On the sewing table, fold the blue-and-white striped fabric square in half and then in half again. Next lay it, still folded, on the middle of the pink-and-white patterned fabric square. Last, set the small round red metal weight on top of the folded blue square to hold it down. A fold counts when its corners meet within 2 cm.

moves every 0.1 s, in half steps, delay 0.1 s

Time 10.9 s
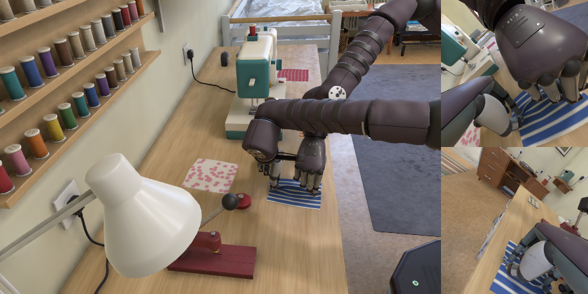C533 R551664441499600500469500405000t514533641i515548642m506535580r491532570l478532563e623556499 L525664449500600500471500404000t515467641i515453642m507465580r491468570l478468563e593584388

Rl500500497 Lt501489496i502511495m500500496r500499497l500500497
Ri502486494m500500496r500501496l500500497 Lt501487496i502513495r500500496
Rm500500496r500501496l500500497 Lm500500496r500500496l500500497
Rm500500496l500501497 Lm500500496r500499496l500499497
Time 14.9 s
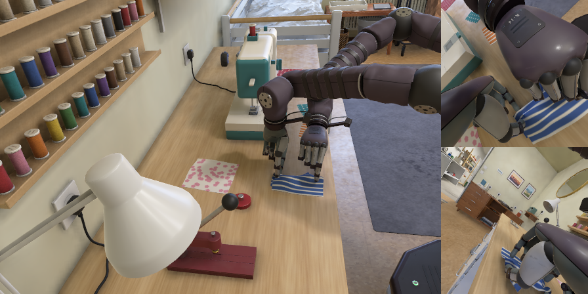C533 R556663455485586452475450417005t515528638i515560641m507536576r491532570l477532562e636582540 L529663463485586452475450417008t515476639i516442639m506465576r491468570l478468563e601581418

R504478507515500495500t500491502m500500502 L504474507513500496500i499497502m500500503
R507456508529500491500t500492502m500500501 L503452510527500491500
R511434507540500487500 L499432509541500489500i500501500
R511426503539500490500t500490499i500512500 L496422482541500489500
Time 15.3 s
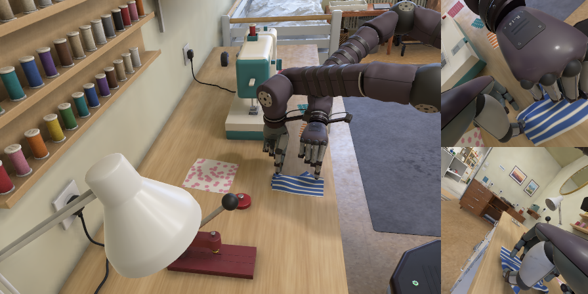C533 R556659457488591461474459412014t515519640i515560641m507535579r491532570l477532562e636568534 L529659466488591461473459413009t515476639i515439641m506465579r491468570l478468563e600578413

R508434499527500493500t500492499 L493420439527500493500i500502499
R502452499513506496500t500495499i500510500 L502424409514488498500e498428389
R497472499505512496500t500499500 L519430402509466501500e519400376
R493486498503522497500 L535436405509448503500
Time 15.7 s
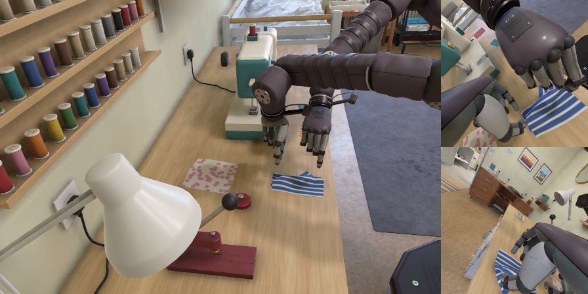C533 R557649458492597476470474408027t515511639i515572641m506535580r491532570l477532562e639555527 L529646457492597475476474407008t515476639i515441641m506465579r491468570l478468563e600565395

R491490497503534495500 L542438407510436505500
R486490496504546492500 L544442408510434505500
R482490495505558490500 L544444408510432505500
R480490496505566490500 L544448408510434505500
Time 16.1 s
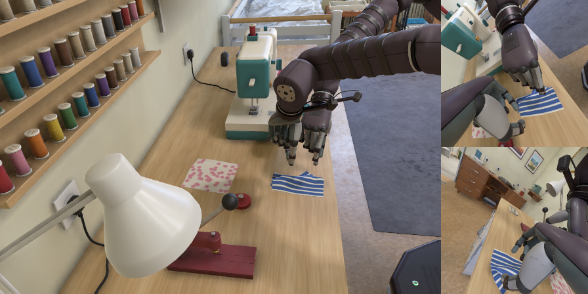C533 R555647458491597479450478416027t515511640i515572641m506535580r491532570l477532562e640547521 L536635441498598479512480403008t515476639i515441641m506465579r491468570l478468563e612543378

R478492497507570489500 L544450408510434505500
R478496497507570489500 L543454413510436505500
R478498497508566491500 L541460418510438505500
R478500497508562493500 L538466423510442505500
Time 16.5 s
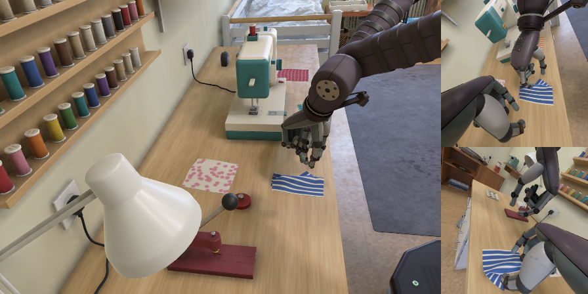C533 R551647457492599486419485443027t515511640i515572641m506535580r491532570l477532562e641536501 L543627425501599485550487415008t515476639i515441641m506465579r491468570l478468563e629529370

R479502498508560493500 L539470425508444506500
R479504498508562491500 L538472423508444506500
R477508499508564491500 L540472420508440506500
R474512498510568491500 L542474415508438506500
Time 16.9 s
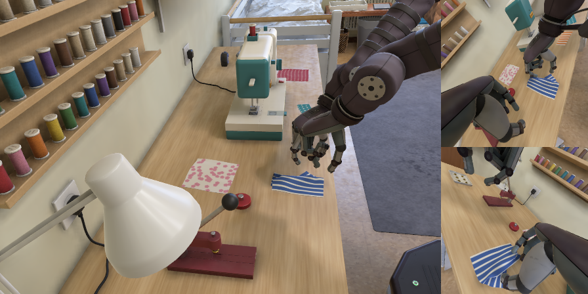C533 R548648457494599492403492476027t515511640i515572641m506535580r491532570l477532562e641532471 L550622412502600492577493437008t515476639i515441641m506465579r491468570l478468563e644520367

R474512498510566491500 L543476419508438506500
R475510495508562493500 L541480424508442506500
R480508496506552494500 L535486438508452504500
R484510497507542496500 L527490452507462502500
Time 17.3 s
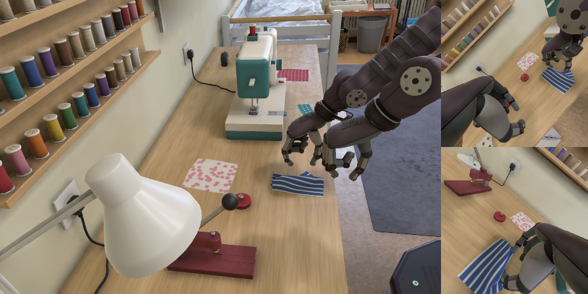C533 R543651457498600497401498514027t515511640i515572641m506535580r491532570l477532562e642545436 L557618398501600498595499468008t515476639i515441641m506465579r491468570l478468563e658516363

R489508499505526496500 L518494471505474503500
hold
R501500502502504499500 L506498498
hold
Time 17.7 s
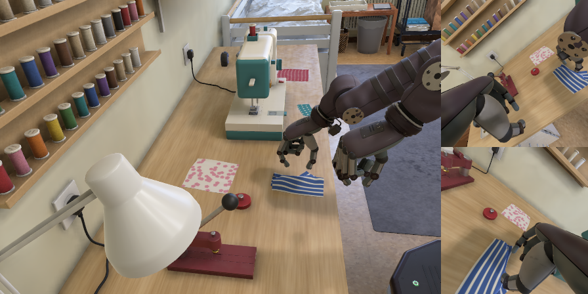C533 R542652457500600500404500529027t515511640i515572641m506535580r491532570l477532562e643553428 L559617393499600501598501482008t515476639i515441641m506465579r491468570l478468563e662516359

hold
hold
hold
Li500499501
Lt500508502i500488502m500500509
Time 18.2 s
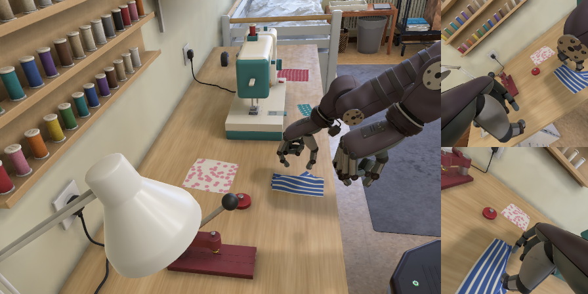C533 R542652457500600500404500529027t515511640i515572641m506535580r491532570l477532562e643553427 L559617393499600501598501482008t515476639i515440641m506465579r491468570l478468563e662516359

Lt500524503i501476503m499492531
Lt500535501i505462500m497463553
Lt501535497i504465498m499439548
Lt500525496i506478498m501445527
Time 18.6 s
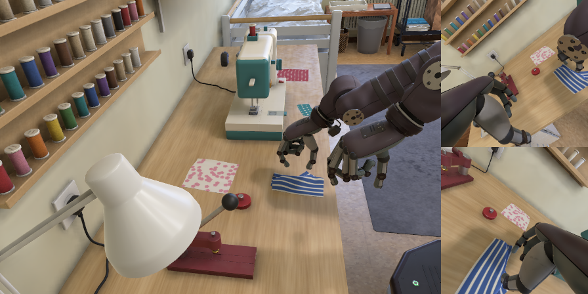C533 R542652457500600500404500529027t515511640i515572641m506535580r491532570l477532562e643553427 L559617393500600501598501482079t515510641i519402642m504431634r491468570l478468563e662516359

Lt500515496i505489498m502468506
Lt500506498m502481500
hold
hold
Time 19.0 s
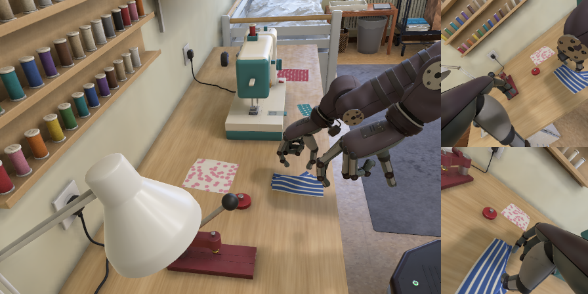C533 R542652457500600500404500529027t515511640i515572641m506535580r491532570l477532562e643553427 L559617393500600500598501482114t515524637i524391640m507392640r491468570l478468563e662516359

hold
Li498500500m499514500
Li495500500m498542489
Li493500500m499567459
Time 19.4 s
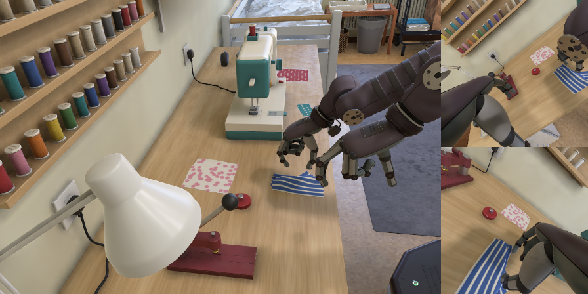C533 R542652457500600500404500529027t515511640i515572641m506535580r491532570l477532562e643553427 L559617393500600501598501482109t515524637i522391640m505410638r491468570l478468563e662516359

Li494500500m501555444
Li496500500m502527460
hold
Lm500501493
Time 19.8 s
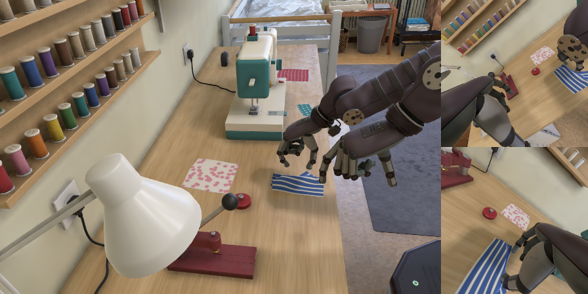C533 R542652457500600500404500529027t515511640i515572641m506535580r491532570l477532562e643553427 L559617393499600501598501482082t515525637i515391640m507464586r491468570l478468563e662516359

Lm500501494
R504498501500496500500t500506500i500495500 L496500506500504500500t500487502i500509500
R509500501500482500500 L478506517497516499500t500482502i500513500
R513502500500466500500i500495500 L457512530497528499500t500484501i500512500
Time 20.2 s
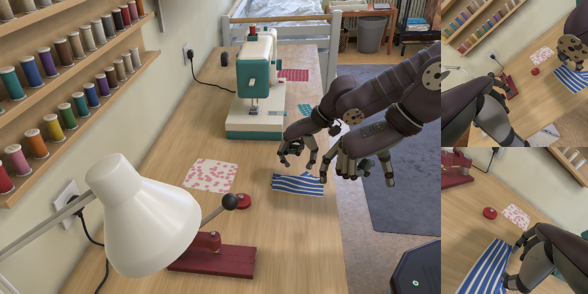C533 R542652457500600500403500526021t515515640i515568641m506535580r491532570l477532562e643552429 L558618394500600500598500479066t515513639i515399640m506465580r491468570l478468563e660516361

R517502501500452500500t500501500 L443518546498538501500t500487500i500512500
R521502500500446500500t500504499i500494498m500500498r500500499l500500499 L439522551500544500500t500487500i500513500
R522500497498440501500t500499500i500499500m500500501r501500500l501500500 L437526558501550502500t500488500i500512500e404536510
R526502496498432501500t500504500i500495499m500500499r500500499l500500499 L433532568500558500500t500489500i500512500e393550501
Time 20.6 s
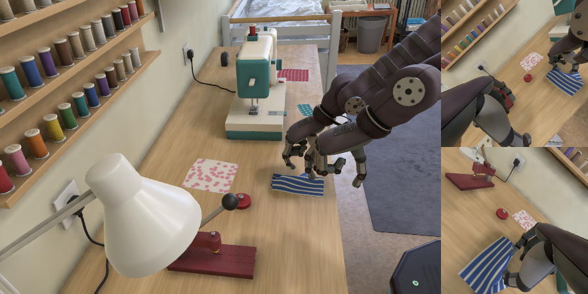C533 R545654457500600501400500495016t515519639i515563640m506535579r491532569l478532562e640540448 L547622402500600499590499456041t515496639i515415640m506465580r491468570l478468563e646520366

R528500497498422501500t500500501i500501500m500500501r500500501l500500501 L431538581503566501500t500492500i500512500e382566492
R528500497498414501500i500502500 L433544591502572499500t500494500i500512500e375584483
R530498497498410501500t500499500i500503501m500500501 L436546596503576501500i500512500e376598485
R531498498498408501500 L446550601503578501500t500497500i500511500
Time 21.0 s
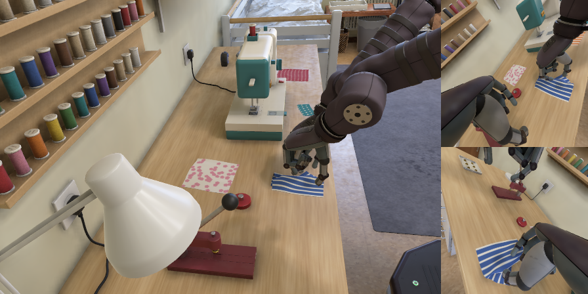C533 R550654456500600501414501448016t515519640i515565640m506535580r491532570l478532563e636536480 L535629417500600499564499423025t515487639i515430641m506465580r491468570l478468563e625532365

R531498498498408501500 L455552603503578501500t500496500i500505500
R529498499497414499500 L467556605503578501500t500494500i500503500
R527500500497422499500 L476558609500576500500t500503500i500502500
R525502498497436497500 L487562611500576500500t500499500i500507499m500500498r500500499l500500499
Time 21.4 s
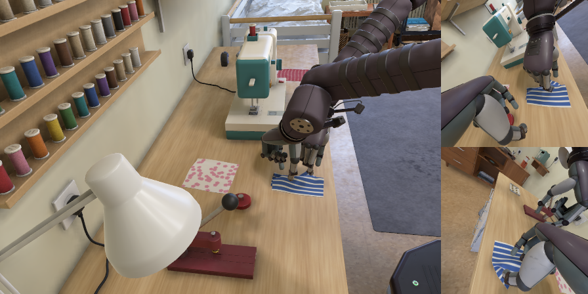C533 R555654455499600501452500412017t515519640i515566641m506535580r491532570l478532563e634542500 L528639435500600500522500402017t515483640i515436641m507465580r491468570l478468563e607553369

R521504500497450497500 L497562614500574500500t500496500i500501500m500499500r501500500l500500499
R513502500497470499500 L506560609501568502500i500502499m500500499
L513556601501556502500i500497500m500500501r500500501l500500501
L518546582500534500500l500500501
